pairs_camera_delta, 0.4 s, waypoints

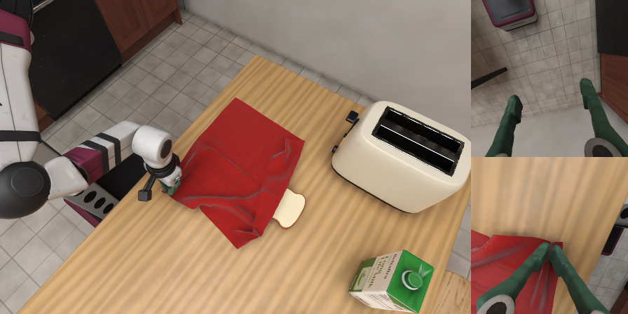R -184 86 751, -5 54 84, -81 -51 28, 2. L -433 -692 974, 1 45 89, -82 -51 27, 100. Camera 730, -1 -45 -89

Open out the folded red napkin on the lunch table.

R: position x=-19 y=-13 z=+1 rotation rx=+0.1 ry=-0.4 rz=-0.3 grip=+3 | L: position x=+0 y=+0 z=+0
